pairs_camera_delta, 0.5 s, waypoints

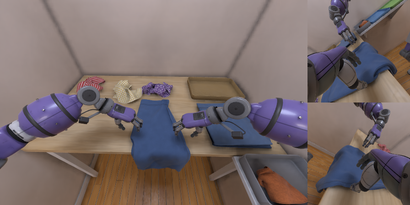R 138 138 485, -12 68 73, -98 -19 2, 56, tips 15 12 125, 24 82 125, 6 82 125, -10 40 66. L -107 117 505, 12 70 71, -99 5 12, 56, tips 15 -11 124, 24 -82 125, 6 -82 125, -10 -40 66. Base. Head 0 46. Camera 1328, 0 -70 -72

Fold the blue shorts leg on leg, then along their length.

R: position x=+1 y=+5 z=-2 rotation rx=-0.1 ry=-1.3 rz=-1.3 thumb thumb_x=+0 thumb_y=+0 thumb_z=+0 index index_x=+0 index_y=+0 index_z=+0 middle middle_x=+0 middle_y=+0 middle_z=+0 ring ring_x=+0 ring_y=+0 ring_z=-1 | L: position x=+0 y=+4 z=-2 rotation rx=+0.0 ry=+1.6 rz=+1.3 thumb thumb_x=+0 thumb_y=+0 thumb_z=+0 middle middle_x=+0 middle_y=+0 middle_z=+0 ring ring_x=+0 ring_y=+0 ring_z=+0 | base forward=+0 left=+0 turn_left=+0.0 | head pan=+0.0 tilt=+0.3
